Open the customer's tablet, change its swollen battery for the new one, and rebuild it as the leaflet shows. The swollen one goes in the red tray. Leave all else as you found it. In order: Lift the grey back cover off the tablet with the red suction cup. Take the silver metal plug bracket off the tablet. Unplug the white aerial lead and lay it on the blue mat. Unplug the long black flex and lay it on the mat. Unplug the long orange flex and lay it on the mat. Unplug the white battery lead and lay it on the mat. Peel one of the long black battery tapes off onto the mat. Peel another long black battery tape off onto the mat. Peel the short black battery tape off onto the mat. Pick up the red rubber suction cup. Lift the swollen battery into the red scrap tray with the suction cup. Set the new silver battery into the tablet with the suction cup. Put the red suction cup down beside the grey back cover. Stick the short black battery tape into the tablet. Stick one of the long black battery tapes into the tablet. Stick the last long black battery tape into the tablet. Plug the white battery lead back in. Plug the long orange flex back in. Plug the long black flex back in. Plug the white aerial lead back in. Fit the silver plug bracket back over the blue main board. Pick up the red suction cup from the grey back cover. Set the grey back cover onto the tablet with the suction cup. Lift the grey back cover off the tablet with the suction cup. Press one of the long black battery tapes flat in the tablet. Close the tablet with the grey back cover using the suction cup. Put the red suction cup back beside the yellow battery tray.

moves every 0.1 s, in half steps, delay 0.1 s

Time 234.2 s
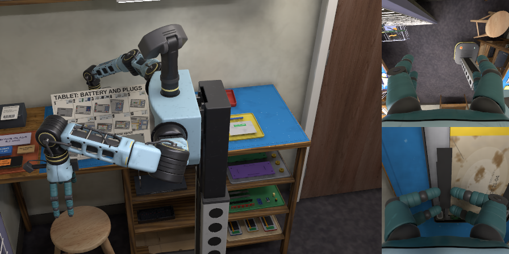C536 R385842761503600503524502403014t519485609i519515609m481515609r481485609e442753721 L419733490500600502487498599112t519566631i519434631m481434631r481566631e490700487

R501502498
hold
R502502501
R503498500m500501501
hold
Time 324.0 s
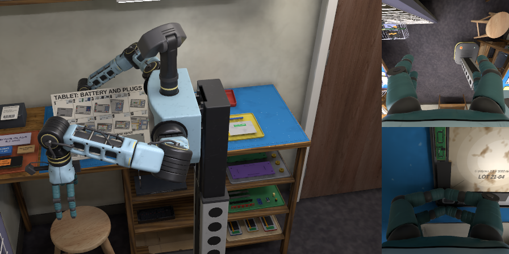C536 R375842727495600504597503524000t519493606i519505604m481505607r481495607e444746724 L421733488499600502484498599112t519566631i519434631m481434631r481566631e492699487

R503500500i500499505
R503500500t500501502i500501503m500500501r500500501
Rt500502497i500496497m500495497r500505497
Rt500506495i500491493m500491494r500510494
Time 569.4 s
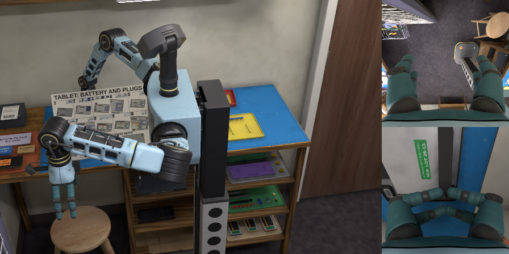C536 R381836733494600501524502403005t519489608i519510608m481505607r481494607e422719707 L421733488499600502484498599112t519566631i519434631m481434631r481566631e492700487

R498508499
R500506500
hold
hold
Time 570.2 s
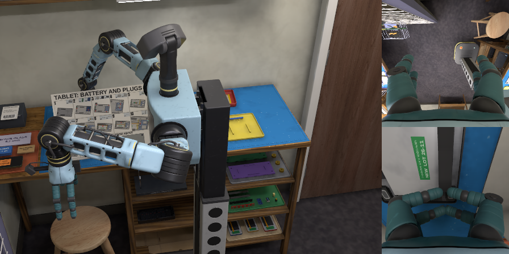C536 R380837732494600501524502403005t519489608i519510608m481505607r481494607e422721707 L421733488499600502484498599112t519566631i519434631m481434631r481566631e492700487

R500500500
R500502500
R500504500
R500506500
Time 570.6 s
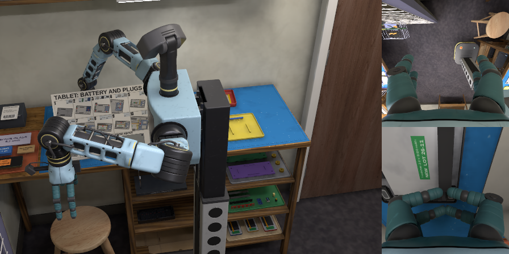C536 R380838732494600501524502403005t519489608i519510608m481505607r481494607e422721707 L421733488499600502484498599112t519566631i519434631m481434631r481566631e492700487

R500506500
R500506500
R501506498
R501508498
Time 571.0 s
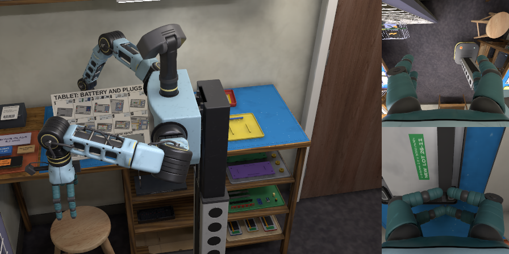C536 R380839732494600501524502403005t519489608i519510608m481505607r481494607e421722707 L421733488499600502484498599112t519566631i519434631m481434631r481566631e492700487

R501508498
hold
R502504501
R503504500
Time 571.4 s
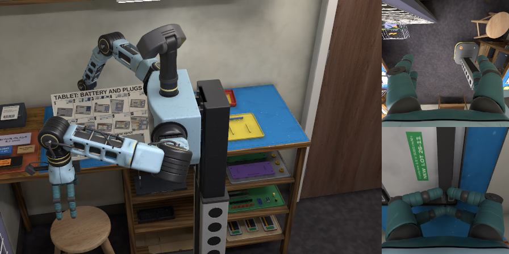C536 R380840732494600501524502403005t519489608i519510608m481505607r481494607e421723707 L421733488499600502484498599112t519566631i519434631m481434631r481566631e492700487

hold
R501502498
hold
hold
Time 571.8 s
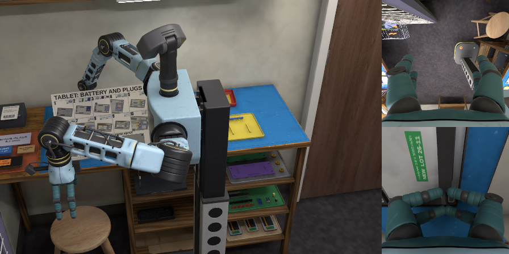C536 R380841732494600501524502403005t519489608i519510608m481505607r481494607e421724707 L421733488499600502484498599112t519566631i519434631m481434631r481566631e492700487

hold
Rt500505497
Rt500503498i500495496m500498497r500503497
Rt500499500i500501499m500505500r500496500
Rt500496501i500505501m500509502r500491502
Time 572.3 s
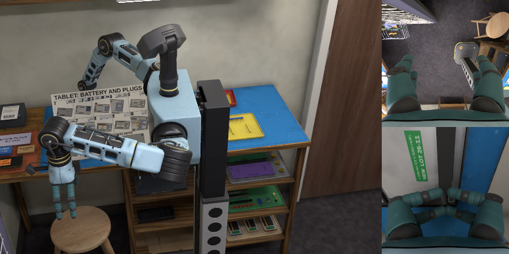C536 R380841732494600501524502403005t519489608i519510608m481507607r481493607e421724707 L421733488499600502484498599112t519566631i519434631m481434631r481566631e492700487

Rm500509502
Rt500495502i500506501
Rt500495503i500506502
Rt500496502i500502501
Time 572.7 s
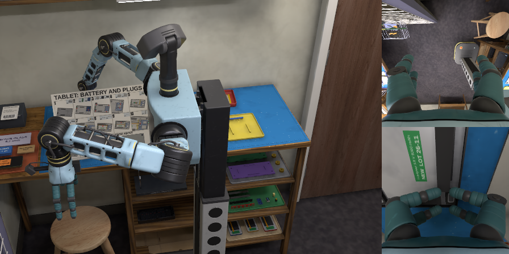C536 R380841732494600501524502403014t519486608i519515609m481515609r481486609e421724707 L421733487499600502484498599112t519566631i519434631m481434631r481566631e492700487

hold
hold
hold
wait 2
R502496501
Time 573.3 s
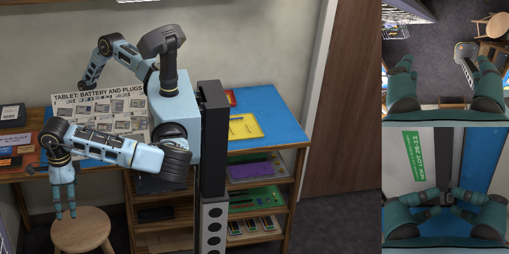C536 R380841732494600501523502403015t519484609i519516609m481515609r481485609e421724707 L421733487499600502484498599112t519566631i519434631m481434631r481566631e492700487

R502494501
R502490501
R502490501
hold
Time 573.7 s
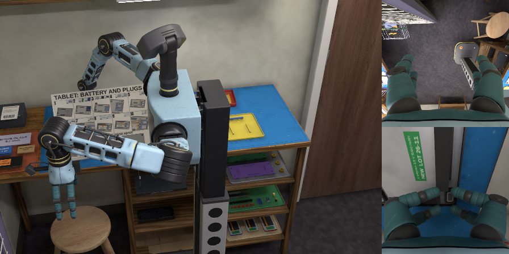C536 R380840732494600501523502403015t519484609i519516609m481515609r481485609e421723707 L421733487499600502484498599112t519566631i519434631m481434631r481566631e492700487

hold
Rt500499501
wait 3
R501500498
R501502498
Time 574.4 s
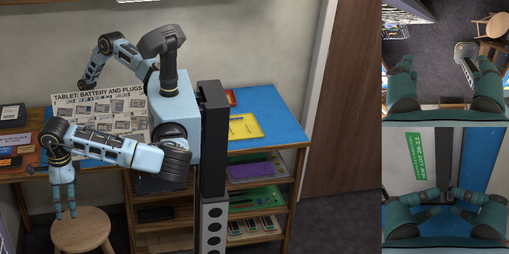C536 R380839732494600501523502403015t519484609i519516609m481515609r481485609e421723707 L421733487499600502484498599112t519566631i519434631m481434631r481566631e492700487

R501504498
R501504498
hold
R501502498
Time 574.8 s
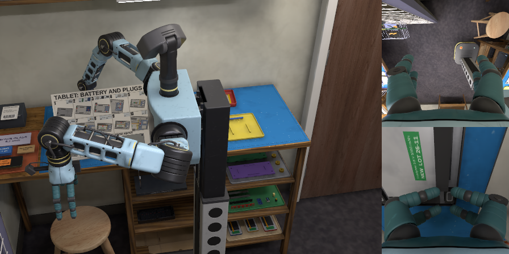C536 R380840732494600501524502403015t519484610i519516609m481515609r481485609e421723707 L421733488499600502484498599112t519566631i519434631m481434631r481566631e492700487

R501500498
hold
hold
Rt500500499
R501500498
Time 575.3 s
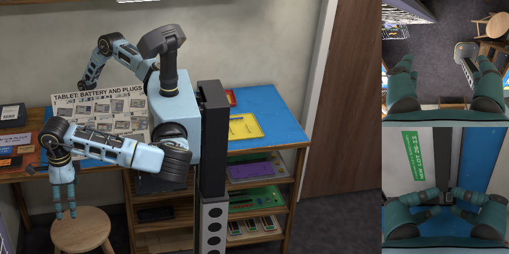C536 R380840732494600501524502403016t519484610i519516609m481515609r481485609e421723707 L421733488499600502484498599112t519566631i519434631m481434631r481566631e492700487

R501502498
hold
R503502500t500501500
R503502500
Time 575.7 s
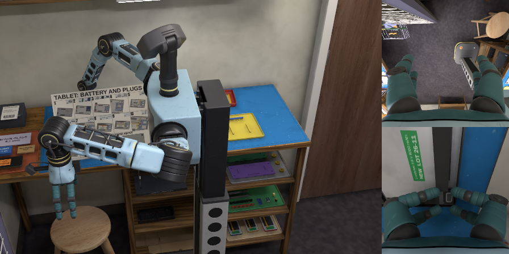C536 R380841732494600501524502403016t519484609i519516609m481515609r481485609e421724707 L421733488499600502484498599112t519566631i519434631m481434631r481566631e492700487

R503504500
hold
R503504500
hold
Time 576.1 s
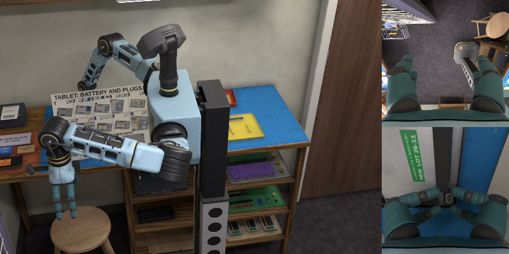C536 R380842732494600501524502403015t519485609i519516609m481515609r481485609e421724707 L421733488499600502484498599112t519566631i519434631m481434631r481566631e492700487

R501504498
R503498500
Rt500501501
hold
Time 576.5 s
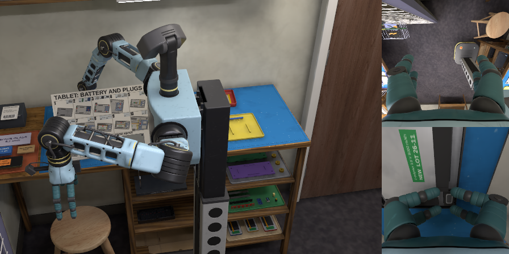C536 R380842732494600500524502403015t519484609i519516609m481515609r481485609e421724707 L421733487499600502484498599112t519566631i519434631m481434631r481566631e492700487

Ri500499500
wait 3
Rt500500499
R501502498
hold
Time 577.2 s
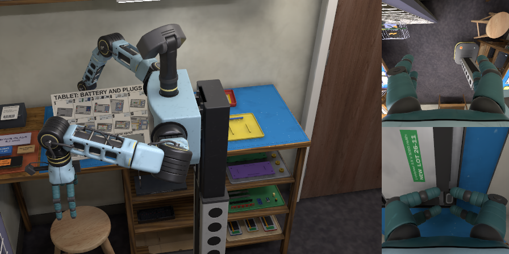C536 R380842732495600501524502403014t519485609i519515609m481515609r481485609e421724707 L421733488499600502484498599112t519566631i519434631m481434631r481566631e492700487

Ri500501500
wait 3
Rt500497500i500505501m500503500r500496500
Rt500496500
R503500500t500496500i500506501
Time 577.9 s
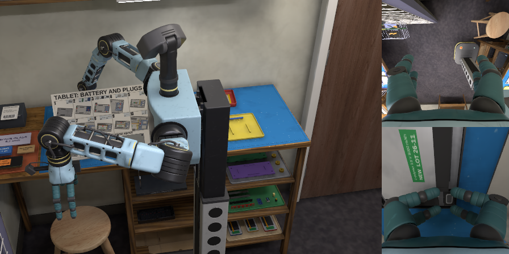C536 R380842731495600500524502403017t519483608i519517608m481517609r481483609e421725707 L421733487499600502484498599112t519566631i519434631m481434631r481566631e492700487

Rt500496501
R502502501
Rt500499501
Rt500501500i500503502
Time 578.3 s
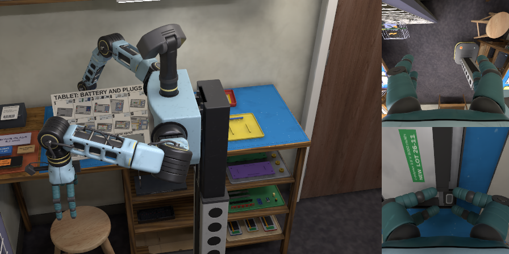C536 R380842732495600500524502403022t519481609i519519608m481518609r481481609e421725707 L421733487499600502484498599112t519566631i519434631m481434631r481566631e492700487

hold
Rt500501500
hold
Ri500503503
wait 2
R503498500
R503496500i500503503
R503494500i500503503
R501494498
R501492498
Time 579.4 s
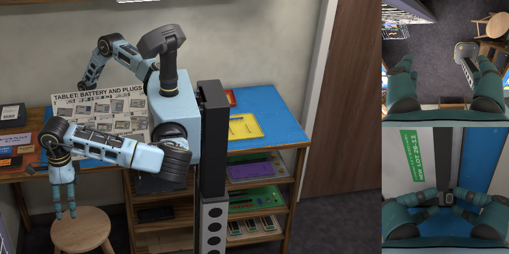C536 R380841732494600500524502403022t519481609i519520610m481518609r481481609e421724707 L421733488500600502484498599112t519566631i519434631m481434631r481566631e492700487

R501492498
Ri500501501
Ri500499499
Ri500498498
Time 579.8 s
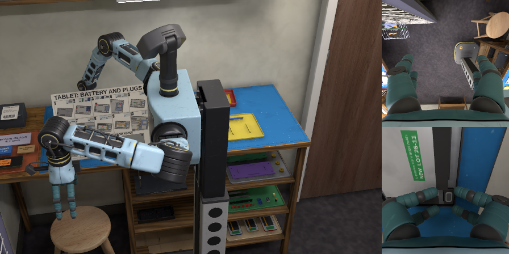C536 R380840731494600501524502403022t519481609i519520609m481518609r481481609e421723707 L421733488499600502484498599112t519566631i519434631m481434631r481566631e492700487

hold
Ri500498499
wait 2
R509498502t500505500i500495500m500495500r500505500
R515498504500502500500i500495500
R522498504498502499500t500505500i500495500m500495500r500505500
R526500505500502497500t500505500i500495500m500495500r500505500
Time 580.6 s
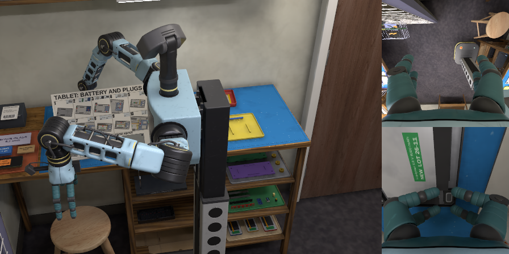C536 R381840732494600501523502403013t519486609i519515609m481515609r481485609e422723707 L421733488500600502484498599112t519566631i519434631m481434631r481566631e492700487

R531500506t500505500i500495500m500495500r500505500
R532500507501500496500t500505500i500495500m500495500r500505500
R532500507t500505500i500495500m500495500r500505500
R532500507t500505500i500495500m500495500r500505500
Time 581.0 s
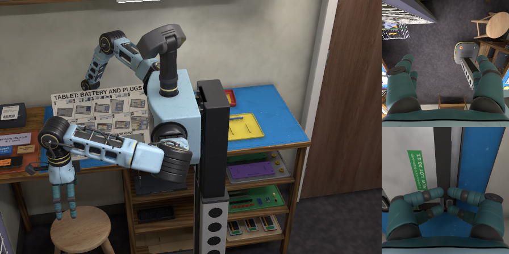C536 R385840733496600500523501403002t519491609i519509609m481509609r481491609e423721708 L421733488499600502484498599112t519566631i519434631m481434631r481566631e492700487

R531500509500502497500t500502500i500497500m500497500r500503500
R532500507t500502499i500497498m500497498r500503498
R530500508501502496500t500502498i500496497m500496497r500504497
R528498506
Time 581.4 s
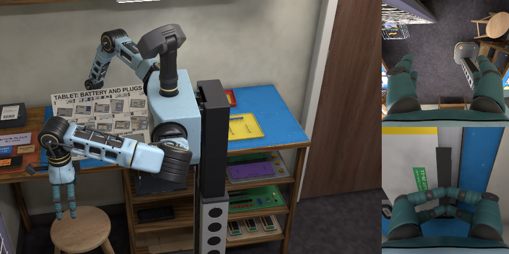C536 R390841734497600500522501402000t519494609i519507610m481506609r481493609e425720710 L421733488500600502484498599112t519566631i519434631m481434631r481566631e492700487

R525498504r500503498
R520498503t500502499
hold
R509500502
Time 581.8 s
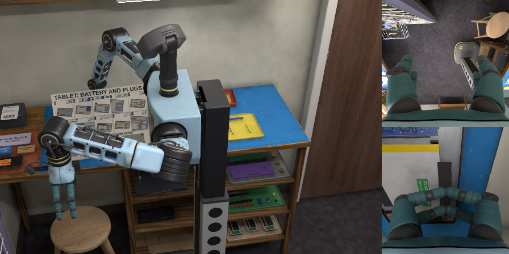C536 R394840735499600501522501402000t519494609i519507609m481506609r481494609e425719710 L421733488500600502484498599112t519566631i519434631m481434631r481566631e492700487

R504500501
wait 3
R503500500
R503502500
R502504501
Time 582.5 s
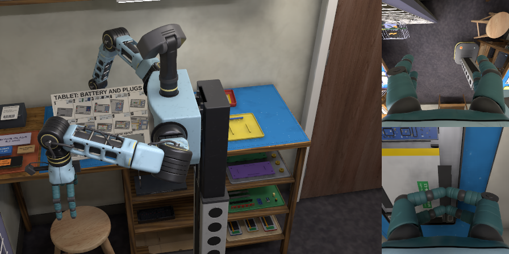C536 R394841735499600501522501402000t519494609i519507609m481506609r481494609e426720710 L421733488499600502484498599112t519566631i519434631m481434631r481566631e492700487

R502504501
R500504500
R501504498
R501504498
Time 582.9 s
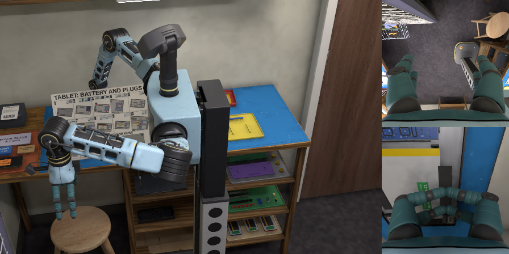C536 R394842735499600501522501402000t519494609i519507609m481506609r481494609e425721710 L421733488499600502484498599112t519566631i519434631m481434631r481566631e492700487

R503504500
R502504501
R503498500
hold
